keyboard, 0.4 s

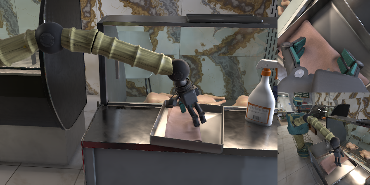R 226 588 1149, 34 93 16, 31 5 -95, 108. Camera 1493, 0 39 92, 100 0 0

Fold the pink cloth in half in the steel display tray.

> a11 r27 w27 i3 j1 x14
